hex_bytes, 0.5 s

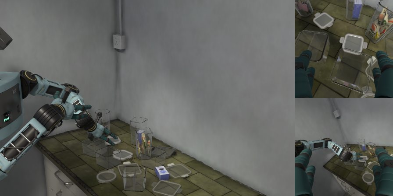R -290 433 1281, 13 13 98, 92 36 -17, 112, tips 19 -66 131, 19 66 131, -19 66 131, -19 -66 131. L -228 750 1680, 31 73 62, 90 0 -45, 112, tips 18 66 132, 19 -66 131, -19 -66 131, -19 66 131. Camera 896, 0 30 95, 100 0 0

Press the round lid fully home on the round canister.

7FE8037F48008008000008008008008008008008008008008008008003B7B0D5796778F0982000800800800800800800800800800800800800
